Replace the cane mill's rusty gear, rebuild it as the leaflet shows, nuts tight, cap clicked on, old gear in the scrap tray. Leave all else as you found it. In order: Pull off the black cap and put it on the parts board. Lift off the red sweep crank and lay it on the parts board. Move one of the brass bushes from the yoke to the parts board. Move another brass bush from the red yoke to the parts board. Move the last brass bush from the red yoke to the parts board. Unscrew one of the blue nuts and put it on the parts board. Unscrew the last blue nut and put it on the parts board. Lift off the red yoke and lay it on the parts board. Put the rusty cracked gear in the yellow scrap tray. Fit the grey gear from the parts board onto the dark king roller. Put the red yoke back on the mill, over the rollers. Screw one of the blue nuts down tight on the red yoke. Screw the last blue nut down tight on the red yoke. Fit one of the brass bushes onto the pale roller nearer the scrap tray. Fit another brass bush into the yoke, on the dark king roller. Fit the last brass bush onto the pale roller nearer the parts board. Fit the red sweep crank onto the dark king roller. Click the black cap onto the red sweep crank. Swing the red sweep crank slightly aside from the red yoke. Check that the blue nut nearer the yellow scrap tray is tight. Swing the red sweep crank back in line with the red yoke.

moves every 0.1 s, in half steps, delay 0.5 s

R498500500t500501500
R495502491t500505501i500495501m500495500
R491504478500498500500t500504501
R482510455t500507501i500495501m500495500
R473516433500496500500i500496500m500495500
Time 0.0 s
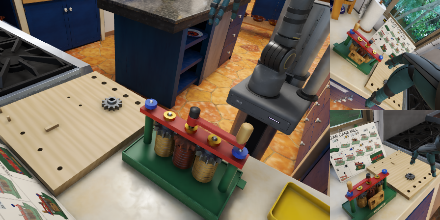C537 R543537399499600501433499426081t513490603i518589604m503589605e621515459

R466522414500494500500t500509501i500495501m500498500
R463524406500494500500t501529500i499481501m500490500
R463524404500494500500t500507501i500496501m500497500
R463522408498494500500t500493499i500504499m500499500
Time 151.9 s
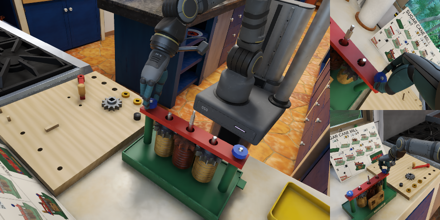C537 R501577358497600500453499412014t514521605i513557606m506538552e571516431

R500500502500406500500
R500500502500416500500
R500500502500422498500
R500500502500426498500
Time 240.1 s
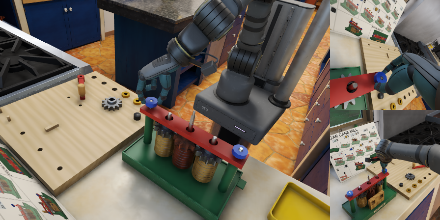C537 R501577357500600502401501487014t512521605i513557605m505537553e571517424

R500498500500438500500
R498500502500430498500
R498500502500416498500
R498500500500406500500
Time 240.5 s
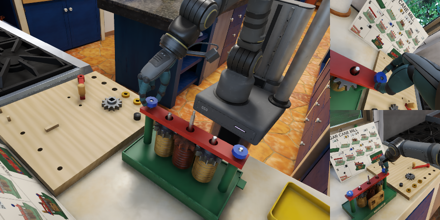C537 R501576358499600502420500440014t512521604i513557605m505537553e573516431

R498500500498402500500
R500500500498402500500
R498500500500402500500
R498500500500406500500
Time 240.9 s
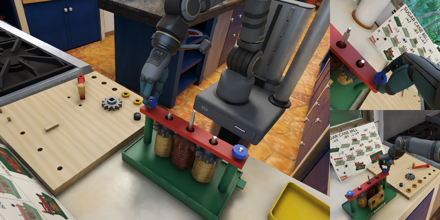C537 R501576358499600501450501414014t512521604i513557605m505537553e571516431

R498500500500412500500
R500500502500418498500
R500500502500428498500
R500500502500452498500
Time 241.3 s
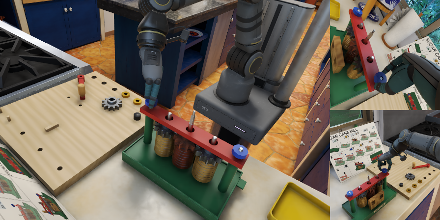C537 R501576358498600500506500400014t512521605i513557605m505537553e562519427

R498500500
R500500500500494500500
hold
hold
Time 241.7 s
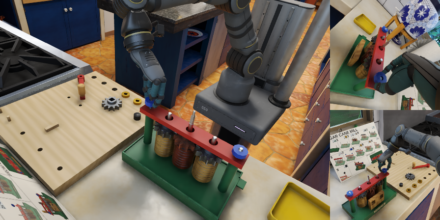C537 R500576358498600499557500418014t512521605i513557605m505537553e549527421

hold
hold
R500498500
R500496500
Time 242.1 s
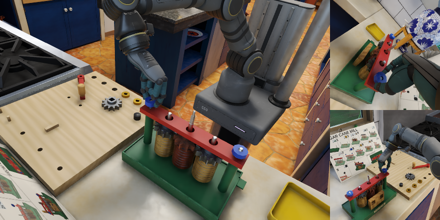C537 R500576358499600499569500427014t512521605i513557605m505537553e544531419

hold
R498496500t502511497i501488497
hold
R498498502
R500498502
R500496502
hold
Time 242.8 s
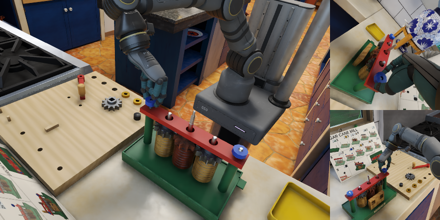C537 R500576358499600499569500427014t512521605i513557605m505537553e544531419

R500496500
hold
hold
R498498500
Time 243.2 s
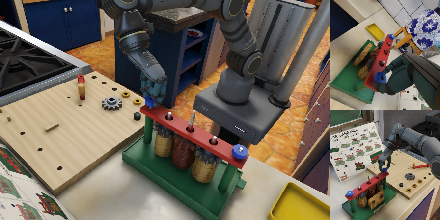C537 R500576358499600499569500427014t513521604i512557605m505537553e544531419

hold
hold
hold
hold
hold
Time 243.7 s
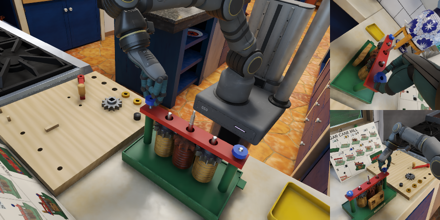C537 R500575358499600499569500427014t513521604i512557605m505537553e544531419

Rt500511497
R500498500
R500494500
R500490502
R500486502
R500484502
R498484500
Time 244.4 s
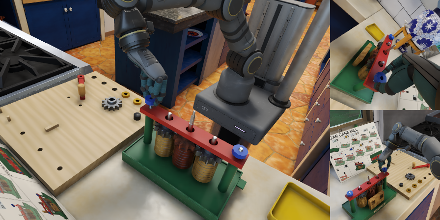C537 R500575358499600499569500427014t513521604i512557605m505537553e544531418

R498484500500500498500
R500486500
R500486500
hold
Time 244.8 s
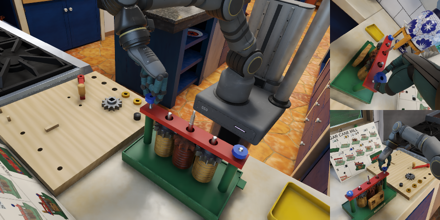C537 R500573358499600499569500427014t513521604i512557605m505537553e544531419

hold
hold
Rt499511498
R498498502
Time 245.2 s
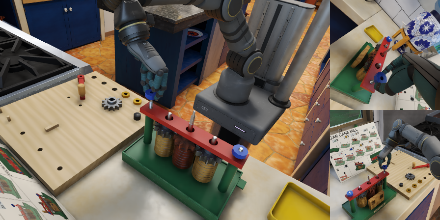C537 R500571358499600499568500427014t513521604i512557605m505537553e544532418

R495498503500502500500
R491498505500506500500
R489498506500510500500
R484498510500516500500t502512497
R480496513500518500500
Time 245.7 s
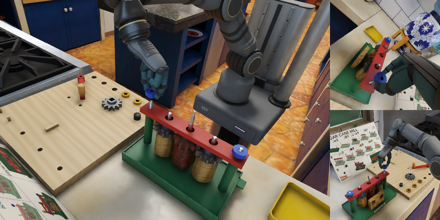C537 R500570358500600499569499427014t513521604i512557605m505537553e544532418

R476496515500522500500
R473496516500526500500
R469496518500530500500
R467496521500534500500
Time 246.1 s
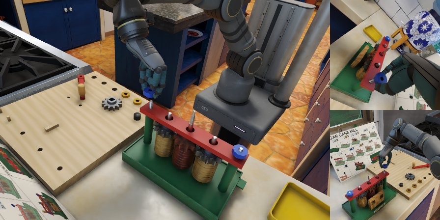C537 R499570359500600499567499426014t511521604i512557605m505537553e544532419

R464500523500536500500
R464504523500536500500
R465512521500536500500
R467520517500536502500
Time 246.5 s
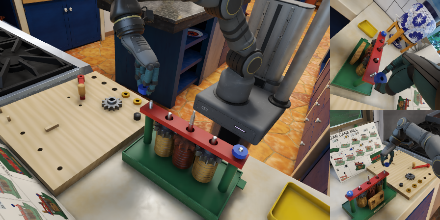C537 R495569361500600499556500417014t511521604i512557605m505537553e544531420

R474528514500538502500
R480536511500538502500
R489538508500536500500
R493542505500536500500
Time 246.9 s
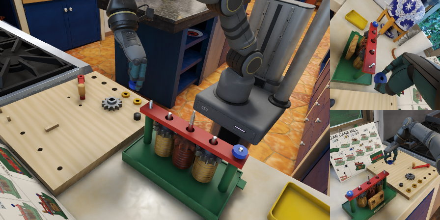C537 R490569364500600499540499408014t511521604i512557605m505537553e545529423

R495542503500536500500
R498542502500536500500
R500542500500536500500
R500542498500536500500
